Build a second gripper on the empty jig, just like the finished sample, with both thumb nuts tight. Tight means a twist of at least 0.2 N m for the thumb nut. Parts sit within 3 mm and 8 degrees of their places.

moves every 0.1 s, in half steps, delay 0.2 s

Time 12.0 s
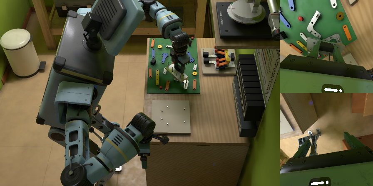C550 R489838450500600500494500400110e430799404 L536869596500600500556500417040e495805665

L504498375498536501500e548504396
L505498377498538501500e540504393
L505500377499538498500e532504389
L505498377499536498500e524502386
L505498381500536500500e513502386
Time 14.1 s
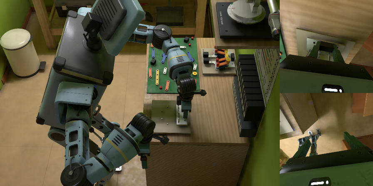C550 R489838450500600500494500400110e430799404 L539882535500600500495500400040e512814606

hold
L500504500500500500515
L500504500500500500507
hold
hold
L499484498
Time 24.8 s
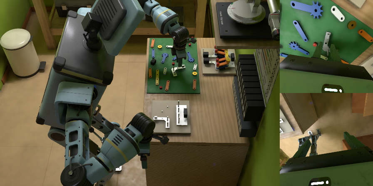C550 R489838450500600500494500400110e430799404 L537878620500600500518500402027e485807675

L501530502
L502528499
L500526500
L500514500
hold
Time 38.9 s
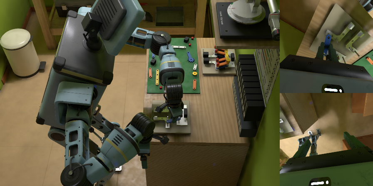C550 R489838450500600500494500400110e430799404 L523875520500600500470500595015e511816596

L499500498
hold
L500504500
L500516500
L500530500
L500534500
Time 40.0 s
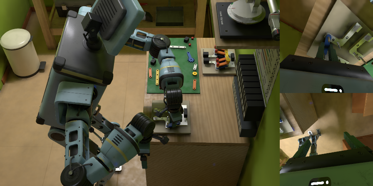C550 R489838450500600500494500400110e430799404 L523884520500600500471500596015e510820596

L500502500500500500508
hold
hold
L500486500
L500462500
L501434508500498500500
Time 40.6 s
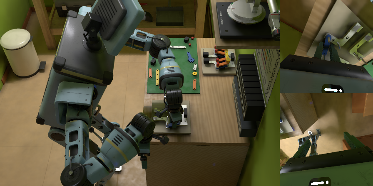C550 R489838450500600500494500400110e430799404 L523884520500600500471500596023e509820596

L500414526500494500500
L498428557500486500504
L495468593501478502500
L494498617501472502500
L495508623501470502500
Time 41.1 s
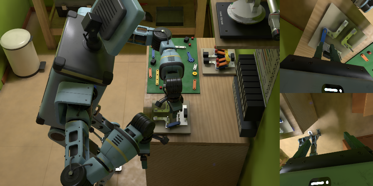C550 R489838450500600500494500400110e429799404 L523867526501600499466501594027e512812603

L492510622501470502500
L492510622503472501500e477500618
L493510624503472501500e468496617
L493510624501470502500
L491512625501470502500
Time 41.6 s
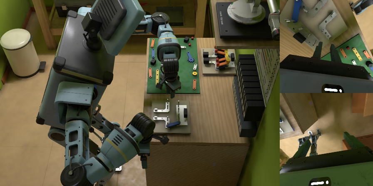C550 R489838450500600500494500400110e429799404 L521868558500600500443500582027e510813635

L493512624500470500500
L495510623500472500500
L495510623501472502500e422488595
L495510623501472502500e419482586
L495510623502470499500
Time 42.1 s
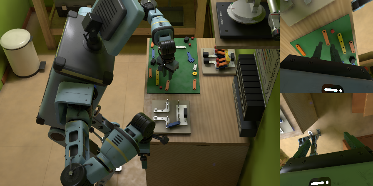C550 R489838450500600500494500400110e430799404 L519871592500600499422501563027e494813665

L494510622502470499500
L494508622500472500500
L496516614501474502500
L496526599501478502500
L498536568500484500500
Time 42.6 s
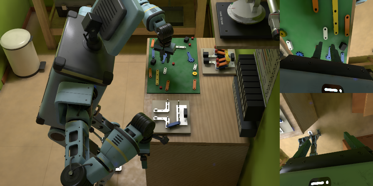C550 R489838450500600500494500400110e430799404 L517873626500600500408501539027e470809686

L498540531
L499532509502498499500
L500516500
hold
hold
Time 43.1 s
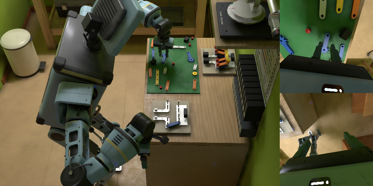C550 R489838450500600500494500400110e430799404 L517882641500600500404500528027e460809690

L500500500
L502506499
L502518499
L500524500
L501524497
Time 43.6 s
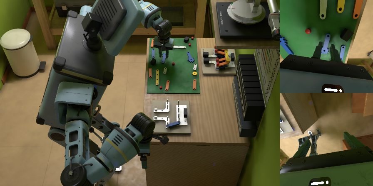C550 R489838450500600500494500400110e430799404 L517883641500600500404500528027e460809690

L501518497
hold
hold
L500500500500500500473
hold
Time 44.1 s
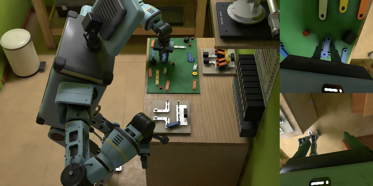C550 R489838450500600500494500400110e430799404 L517888641500600500404500528027e461811689

hold
hold
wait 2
L500472500e497484503
L501444491500502500500
L502436454500510500500
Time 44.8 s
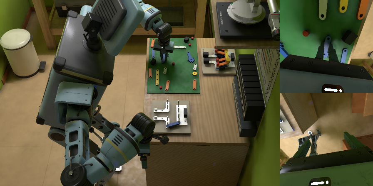C550 R489838450500600500494500400110e430799404 L517888641500600500404500528015e462811689

L503448414500522500500
L507464387500528500500
L508478373501532502500e594512444
L507484370501532502500e600512428
L507486370498532501500e594512420
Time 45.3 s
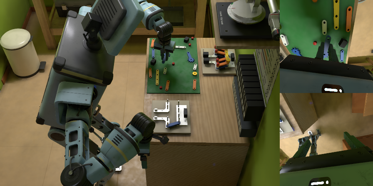C550 R489838450500600500494500400110e430799404 L518874625501600500409500541015e471810685

L507488371498532501500e587512412
L507488371499532498500e581508404
L507488371499532498500e576504395
L505488370498534501500e567502390
L505486372498534501500
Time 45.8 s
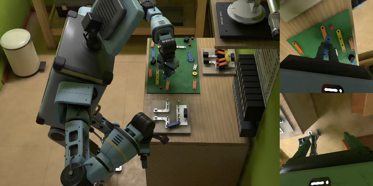C550 R489838450500600500494500400110e430799404 L520870589500600500425500567015e496813662

L505486372499532498500
L504488373499532498500
L506486374500532500500
L506488374500532500500
L505496381497530499500
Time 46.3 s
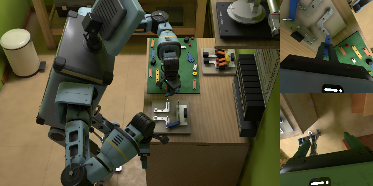C550 R489838450500600500494500400110e430799404 L522867554500600500450500586015e511813630

L502516417497520499500
L502534458499510498500
L503538486499504498500
L503530497
L502518499
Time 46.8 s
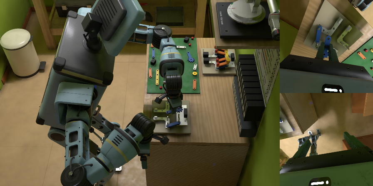C550 R489838450500600500494500400110e430799404 L523869529500600501470499595015e512813605

L500506500
hold
hold
hold
hold
L499504503
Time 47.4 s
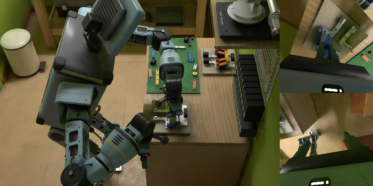C550 R489838450500600500494500400110e430799404 L523873528500600500470500595015e512816604

L499510503
L501514502
L500514500500502500500
L500510500
L500504500
hold
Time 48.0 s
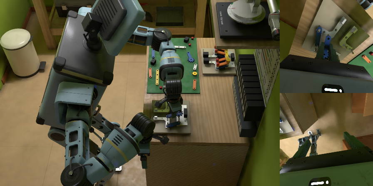C550 R489838450500600500494500400110e430799404 L523875528500600500470500596015e512817605

hold
L500514500
L500530500
L499536498
L499532498
L500520500
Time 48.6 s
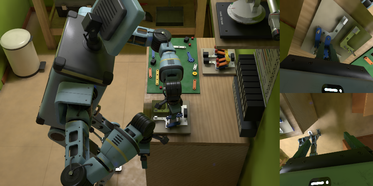C550 R489838450500600500494500400110e430799404 L523880528500600500471500596015e511819604

hold
hold
L500502500500500500515
L500502500500500500508
hold
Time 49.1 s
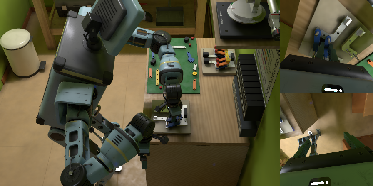C550 R489838450500600500494500400110e430799404 L523884528500600500471500596015e511821604

hold
L500486500
L500462500
L503434507500502500500
L506414524500508500500e511448526
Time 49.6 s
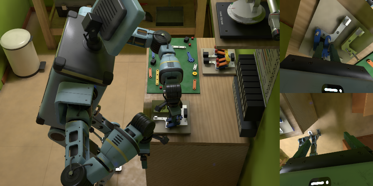C550 R489838450500600500494500400110e430799404 L523883528500600500471500596023e511821604

L516428554500522500504
L526468589500538500500
L532502613501546502500
L535510620501548502500
L534510618500548500500
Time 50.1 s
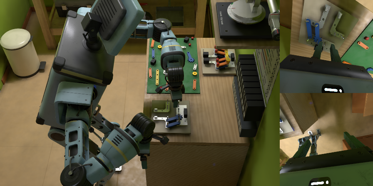C550 R489838450500600500494500400110e429799404 L527867543500600500492500600027e513811616

L533510616500548500500
L533510616500550500500
L532508619501550502500
L532508619502550499500
L531508617502548499500
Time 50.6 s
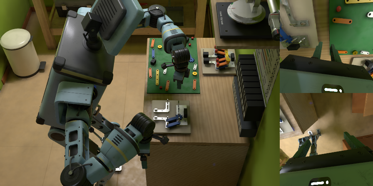C550 R489838450500600500494500400110e429799404 L535869572500600499532501595027e507811644

L531508617500548500500e459488569
L533506616500550500500e459486563
L533508616500550500500e459492554
L536508617500548500500
L534510618500548500500
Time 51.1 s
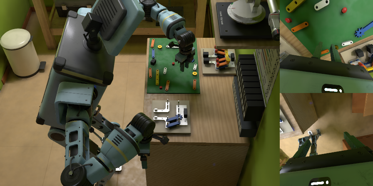C550 R489838450500600500494500400110e430799404 L544872607500600500575500567027e496808664

L534510618502550499500
L531516611502548499500
L529526596500540500500
L521536567500528500500
L510540530502514499500
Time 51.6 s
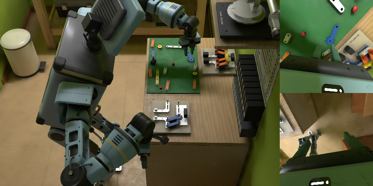C550 R489838450500600500494500400110e430799404 L553875638500600500596500528027e486808674

L503532507
L500514500
L499504498
hold
hold
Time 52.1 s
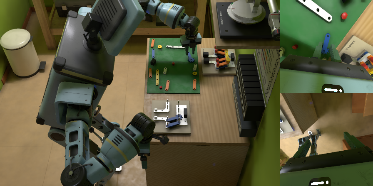C550 R489838450500600500494500400110e430799404 L555882645500600500598500519027e486811674

L500510500
L500522500
L498526501
L498522501
L500514500
hold
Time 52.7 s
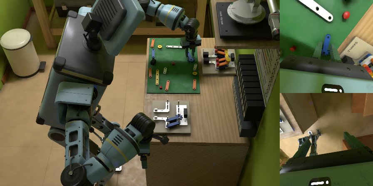C550 R489838450500600500494500400110e430799404 L555886645500600500598500519027e486813674

hold
L498498501500500500473
hold
hold
hold
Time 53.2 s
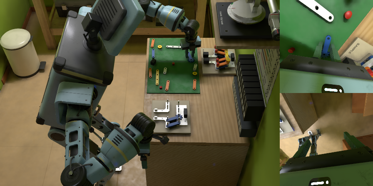C550 R489838450500600500494500400110e430799404 L555888645500600500598500519019e486813674

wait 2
L498478490500498500500e501484502
L492458475500494500500
L481458439500484500500
L469470405498474501500
L467476388500470500500
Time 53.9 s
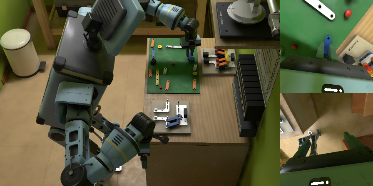C550 R489838450500600500494500400110e430799404 L554883642500600500598500521015e486811674

L463478385500468500500
L462480383498468501500
L463480385498468501500e540496455
L465480385501468502500e543494447
L466480382501466502500e545498440
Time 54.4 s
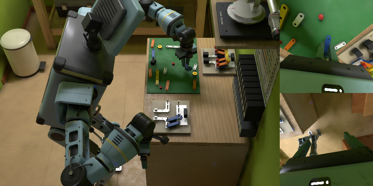C550 R489838450500600500494500400110e430799404 L545876613500600500588500547015e492810669

L464480383500466500500e544500434
L463478385500468500500e542500429
L463478385498468501500e539500421
L465478385498468501500e538498413
L465480385500468500500
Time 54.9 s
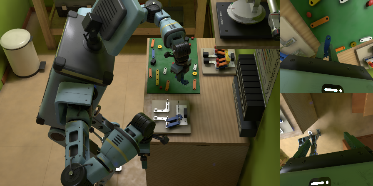C550 R489838450500600500494500400110e430799404 L536871585500600501572500570015e504810652

L465482385500468500500
L466488393499470498500
L471500408499474498500
L481518443498484501500
L491532478498494501500
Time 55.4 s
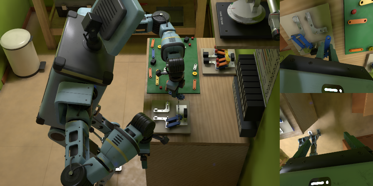C550 R489838450500600500494500400110e430799404 L526866551500600500546500589015e512810626

L498534496
L500528500
L500516500
hold
hold
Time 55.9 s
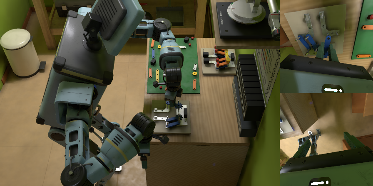C550 R489838451500600500494500400110e430799404 L523872543500600500539500592015e512814619

hold
L500506500
L502510499
L502514499
L500514500
hold
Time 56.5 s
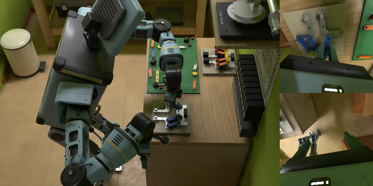C550 R489838450500600500494500400110e430799404 L523874543500600500539500592015e512815619

hold
L500500500
hold
L500504500
L500516500
L499530498
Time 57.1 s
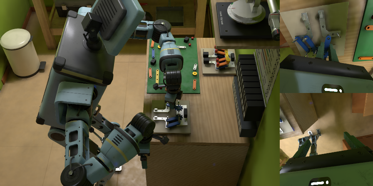C550 R489838450500600500494500400110e430799404 L524876543500600500539500592015e512816619

L499536498
L500532500
L500518500
hold
hold
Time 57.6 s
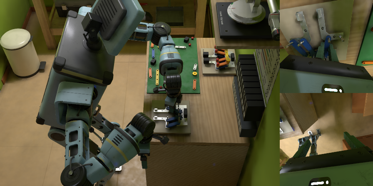C550 R489838450500600500494500400110e430799404 L524884543500600500539500592015e511819619

L500504500500500500515
L500504500500500500508
hold
L500498500
L500484500
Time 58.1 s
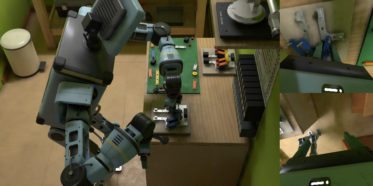C550 R489838450500600500494500400110e430799404 L524884543500600500539500592023e511820619

L500460500
L498434512500502500500
L493416531500508500500
L487432564500520500504e498454564
L482472596500530500500
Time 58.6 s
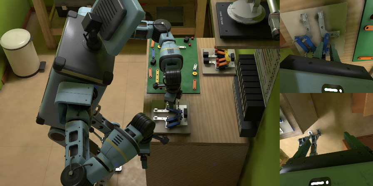C550 R489838450500600500494500400110e430799404 L523874545500600500541500591023e512816620

L478502620501536502500
L477510627501540502500
L476510625500540500500
L474510621502538499500
L473508622503538501500
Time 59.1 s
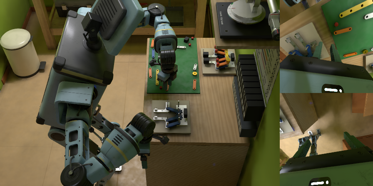C550 R489838450500600500494500400110e429799404 L518868569500600499564500577027e506810646

L475508623501538502500e418486605
L476510625501538502500e407484599
L476510625501540502500e399484590
L476510625500540500500
L475510623500538500500
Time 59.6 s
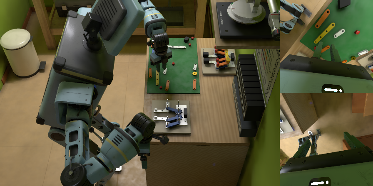C550 R489838450500600500494500400110e429799404 L511871606500600500589500546027e485808675

L476510625502538499500
L478510624502540499500
L477514616501536502500
L478524602501532502500
L483534574502524499500
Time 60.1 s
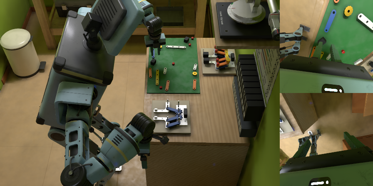C550 R489838450500600500494500400110e430799404 L504874640500600500599500512027e453804693

L494540537502512499500
L500534511
hold
L500504500500500500500
L499500498
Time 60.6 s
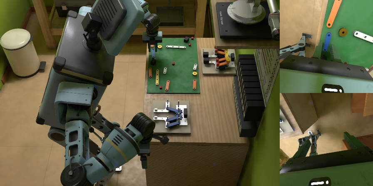C550 R489838450500600500494500400110e430799404 L501882653500600500600500497027e441803696

hold
L502506499
L503518501
L500524500
L500524500
